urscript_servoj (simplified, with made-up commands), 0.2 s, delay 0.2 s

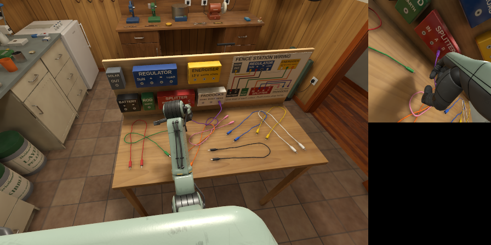R joints -93 29 100 -18 -93 -4, 114 635 96, 28 -4 -96, 10 100 -1, 11, tips 23 35 129, 23 79 131, 7 52 90, -13 49 80. Torso joints 624. Base. Head 83 48. Camera 39 78 742, 8 66 -74, 99 -12 0
servoj([-1.6174, 0.4993, 1.7442, -0.3160, -1.6152, -0.0705])
rq_move(230)
set_thumb([0.023, 0.035, 0.129])
set_index([0.023, 0.079, 0.131])
set_middle([0.007, 0.052, 0.090])
set_ring([-0.013, 0.049, 0.080])
set_torso([0.624])
set_base([0.000, 0.000, 0.0000])
set_head([1.4516, 0.8385])

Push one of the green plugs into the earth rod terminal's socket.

servoj([-1.7205, 0.4602, 1.6670, -0.4065, -1.4574, -0.1856])
rq_move(231)
set_thumb([0.023, 0.034, 0.128])
set_index([0.024, 0.078, 0.131])
set_ring([-0.013, 0.049, 0.079])
set_base([0.000, 0.000, -0.0002])
